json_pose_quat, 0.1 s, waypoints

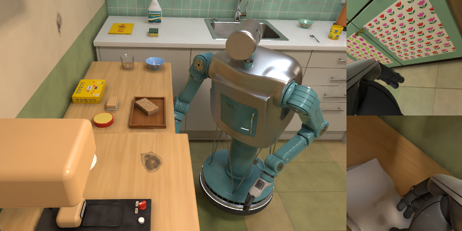R 443 -353 321, 1 -2 -100, 41 -91 2, 27, tips 16 27 123, 24 71 125, 6 68 124. L 290 220 448, 0 0 -100, -100 0 0, 96, tips 15 12 123, 21 -106 124, 4 -106 125. Camera 1169 469 1519, -61 -54 -58, -68 73 3
{"right": {"position": [0.443, -0.353, 0.321], "rotation": [0.011, 0.978, 0.208, 0.003], "gripper": 0.027, "thumb": [0.016, 0.027, 0.123], "index": [0.024, 0.071, 0.125], "middle": [0.006, 0.068, 0.124]}, "left": {"position": [0.290, 0.220, 0.448], "rotation": [0.000, 0.707, -0.707, -0.001], "gripper": 0.096, "thumb": [0.015, 0.012, 0.123], "index": [0.021, -0.106, 0.124], "middle": [0.004, -0.106, 0.125]}}

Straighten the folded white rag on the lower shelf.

{"right": {"position": [0.440, -0.353, 0.330], "rotation": [0.011, 0.980, 0.200, 0.001], "gripper": 0.024, "thumb": [0.016, 0.029, 0.123], "index": [0.023, 0.067, 0.125]}, "left": {"rotation": [0.000, 0.707, -0.707, 0.000]}}
